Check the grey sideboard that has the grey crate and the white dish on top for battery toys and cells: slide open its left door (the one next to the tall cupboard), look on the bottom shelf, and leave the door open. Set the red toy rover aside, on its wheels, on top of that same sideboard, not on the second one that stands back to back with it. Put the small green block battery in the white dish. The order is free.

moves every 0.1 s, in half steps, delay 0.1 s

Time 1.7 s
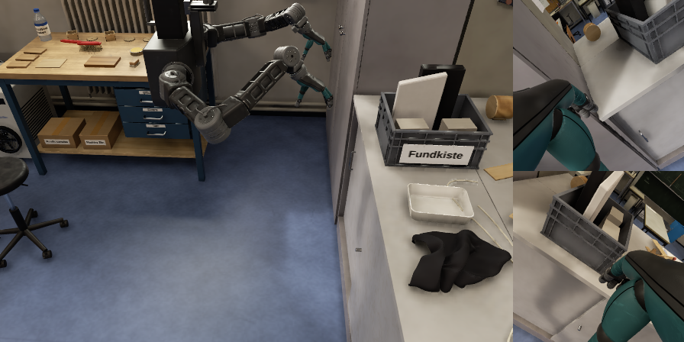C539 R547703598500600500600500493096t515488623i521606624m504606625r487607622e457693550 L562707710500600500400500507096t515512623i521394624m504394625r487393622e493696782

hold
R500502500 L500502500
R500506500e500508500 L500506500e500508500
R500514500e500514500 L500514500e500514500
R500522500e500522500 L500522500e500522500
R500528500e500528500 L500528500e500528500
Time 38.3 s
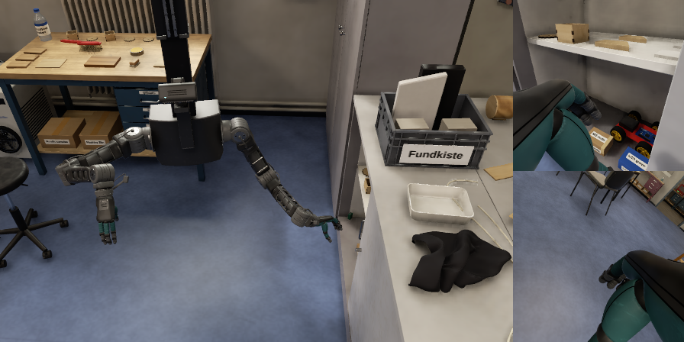C539 R357795527500600500514500401096t515488623i521606624m504606625r487607622e290786605 L587888603550582472434515426073t515497625i521409625m504409626r488408622e505859678

L498542524518526505500t500504500i500497500m500496500r500496500
L498542524519524506500i500498500r500497500
L501540523519524506500t500503500i500497500m500496500r500496500
L501540523518526505500t500502500
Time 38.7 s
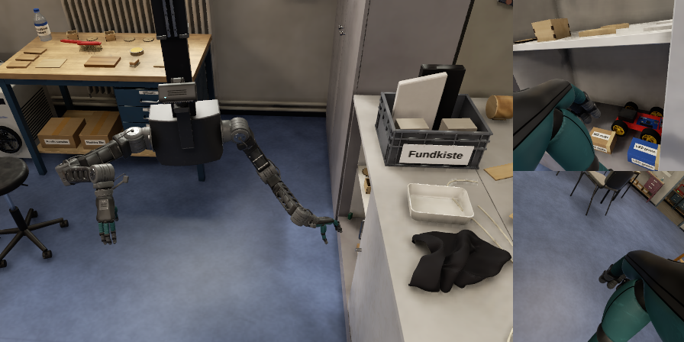C539 R357795527500600500514500401096t515488623i521606624m504606625r487607622e290786605 L586898608542587475421521442081t515501625i521406625m504405626r487405622e506858687

L501540523518526505500t500503500i500496500m500497500r500497500e517486539
L500542525519524506500
L502542526519524506500t500504500i500496500m500496500r500496500
L502542522517526507500i500498500r500497500
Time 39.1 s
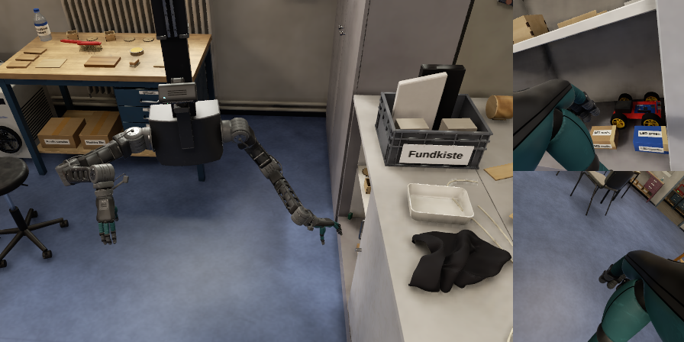C539 R357795527500600500514500401096t515488623i521606624m504606625r487607622e290786605 L586907614534592481411524461088t515505625i521401625m504402626r487401622e509855695

L498540520517526507500t500503500i500497500m500496500r500496500
L496540520519524506500
L497540521519524506500t500503499i500497499m501497499r500497500
L501542523518526505500e521480521
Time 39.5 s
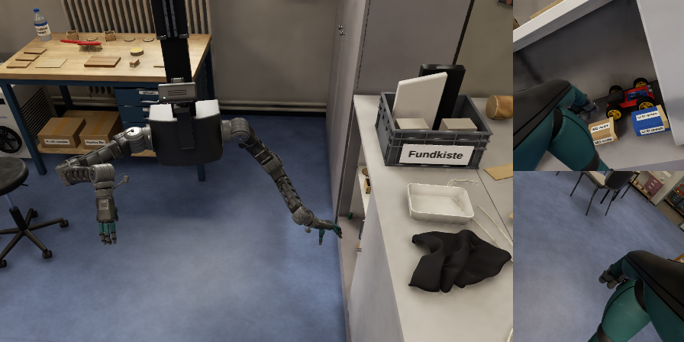C539 R357795527500600500514500401096t515488623i521606624m504606625r487607622e290786604 L586915618527596488405524481096t515508624i521397625m504398626r487397622e512853700

L504542523518526505500t501503499i500497499m500497500r500497500
L503538524517522507500
L501532519513518505500t500502499m500498500r500498500
L498524512510514503500t500501500
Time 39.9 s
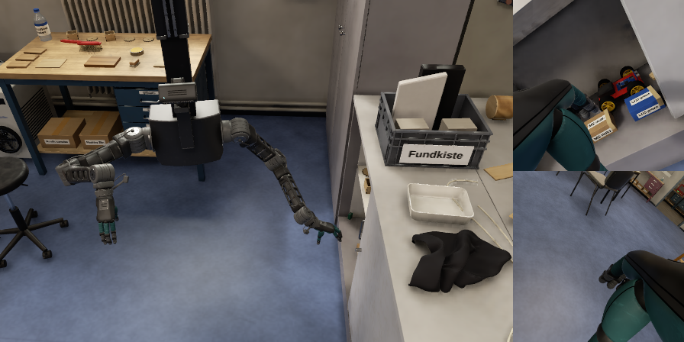C539 R357795527500600500514500401096t515488623i521606624m504606625r487607622e290786605 L586924623521598496402521501096t515511623i521395624m504394625r487394622e516849703

L499514506506510501500
hold
hold
L500500500
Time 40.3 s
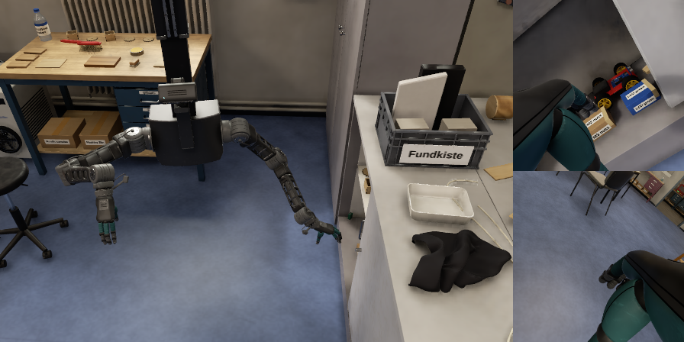C539 R357795527500600500514500401096t515488623i521606624m504606625r487607622e290786605 L586927625520598499402521508096t515512623i521394624m504394625r487393622e517848704

hold
L498502499t500499500i500501500m500501500r500502500
L494510499t500495501i500503501m500502500
L490520497t500496501i500504501m500505500r500504500
L481536497499500502500t500495501i500506501m500506500r500504500
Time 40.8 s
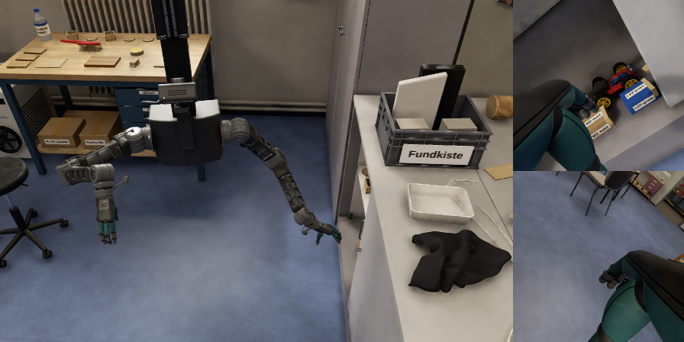C539 R357795527500600500514500401096t515488623i521606624m504606625r487607622e290786605 L585928625520598499402521507096t515509624i521396625m504395625r487395622e516848704

L475552495t500493500i500506500m500511500r500510500
L470560497t500494500i500505500m500506500r500510500
L469560494t500495500i500504500m500505500r500504500e481518476
L477544496t500495500i500505500m500505500r500504500
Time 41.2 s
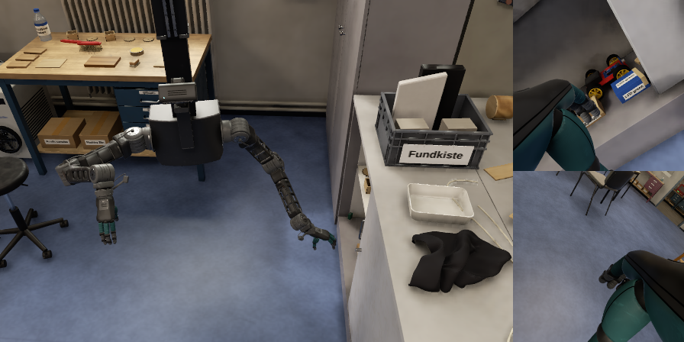C539 R357795527500600500514500401096t515488623i521606624m504606625r487607622e290786604 L580939624520598498402520507083t515502624i521404625m504405625r487406622e512852700

L487526499i500505500r500503500
Li500501500m500501500
L499504502t500490500i500504500m500502500
Lt500499500i500501500m500501500
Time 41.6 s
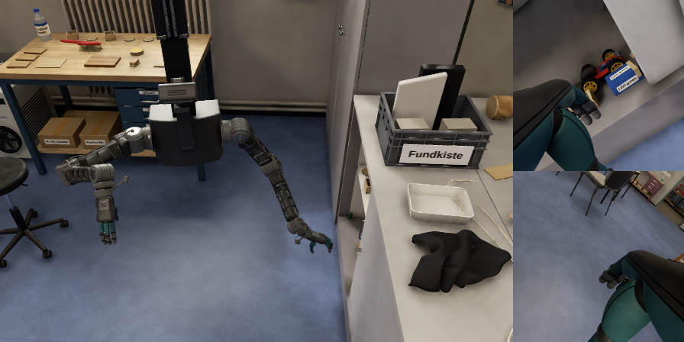C539 R357795527500600500514500401096t515488623i521606624m504606625r487607622e290786605 L577944624520598498402520507074t515497624i521408625m504409625r487408622e510854698

hold
hold
Le477514496
Le452528492
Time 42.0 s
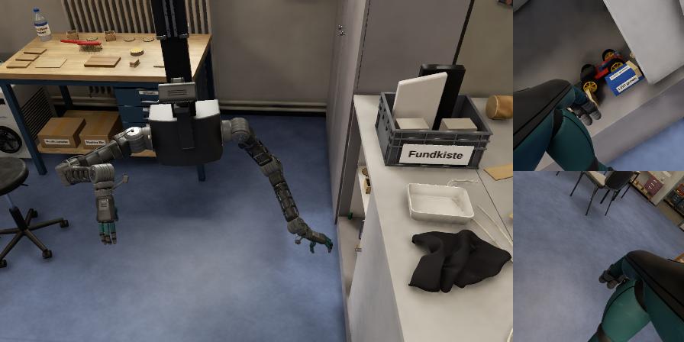C539 R357795527500600500514500401096t515488623i521606624m504606625r487607622e290786605 L577944624520598498402520507072t515496624i521410625m504410625r487409622e510854698

L498500499e440532485
Le440530481
Le441528474
Le441524470
